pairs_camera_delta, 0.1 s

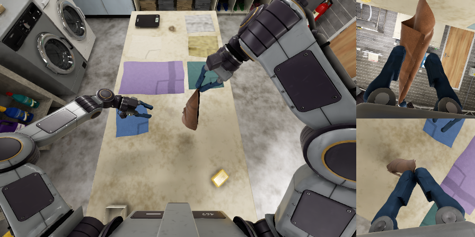R 73 -102 372, -54 48 70, -73 -68 -9, 0. L -134 -32 547, 86 26 44, 10 -93 36, 27. Base. Head 0 69. Camera 1530, 0 -36 -93

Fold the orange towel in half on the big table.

R: position x=+2 y=+0 z=-1 rotation rx=-4.5 ry=+1.8 rz=+10.0 grip=+1 | L: position x=+0 y=+0 z=+0 rotation rx=+0.0 ry=-0.8 rz=-0.8 | base forward=+0 left=+0 turn_left=+0.0
